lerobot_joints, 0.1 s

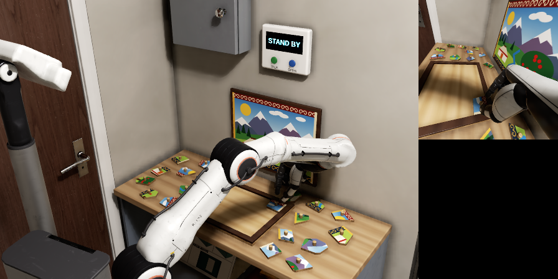R joints 27 47 63 17 97 -108, 694 -126 66, -22 31 -93, 70 71 7, 10, tips 22 44 177, 22 89 178, 9 61 103, -14 59 90, -30 56 83. Torso joints 435. Base. Camera -583 -567 952, 78 44 -45, 47 -88 -5
{"j1.pos": 27.2, "j2.pos": 47.5, "j3.pos": 62.6, "j4.pos": 16.6, "j5.pos": 97.5, "j6.pos": -108.2, "grip.pos": 7, "thumb_x.pos": 21.6, "thumb_y.pos": 44.0, "thumb_z.pos": 176.7, "index_x.pos": 21.9, "index_y.pos": 89.0, "index_z.pos": 178.2, "middle_x.pos": 9.2, "middle_y.pos": 60.9, "middle_z.pos": 102.7, "ring_x.pos": -14.0, "ring_y.pos": 58.6, "ring_z.pos": 89.9, "little_x.pos": -30.1, "little_y.pos": 55.7, "little_z.pos": 83.0, "t1.pos": 434.6, "forward.pos": 0.0, "left.pos": 0.0, "turn_left.pos": 0.0}

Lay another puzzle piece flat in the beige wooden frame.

{"j1.pos": 29.9, "j2.pos": 40.1, "j3.pos": 73.3, "j4.pos": 25.8, "j5.pos": 81.9, "j6.pos": -96.5, "grip.pos": 7, "thumb_x.pos": 21.6, "thumb_y.pos": 44.6, "thumb_z.pos": 176.7, "index_x.pos": 21.6, "index_y.pos": 89.2, "index_z.pos": 178.1, "middle_x.pos": 9.2, "middle_y.pos": 62.0, "middle_z.pos": 104.9, "ring_x.pos": -13.9, "ring_y.pos": 58.6, "ring_z.pos": 92.8, "little_x.pos": -30.5, "little_y.pos": 55.8, "little_z.pos": 84.1, "t1.pos": 434.5, "forward.pos": 0.0, "left.pos": 0.0, "turn_left.pos": 0.0}
